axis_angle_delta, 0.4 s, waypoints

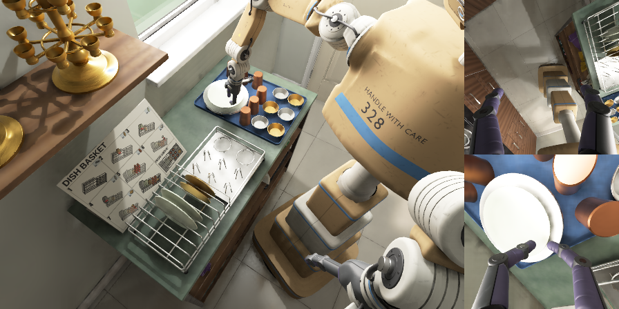R 132 -644 934, 0 -26 -97, 28 93 -25, 18, tips 0 -18 146, 0 17 147. L 440 172 1338, 0 0 -100, 0 -100 0, 126, tips 0 75 146, 0 -74 147. Base. Camera 614 93 1848, -30 -44 -85, -84 55 1

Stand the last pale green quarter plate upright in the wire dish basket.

right position: -0.3 -0.2 -4.5; rotation: 0.50 0.60 0.63 0.8; gripper: 1.8; index: 0.0 -0.1 -0.1
left position: 0.0 0.0 0.0; rotation: -0.71 -0.70 0.02 0.1
base: 0.0 0.0 0.0
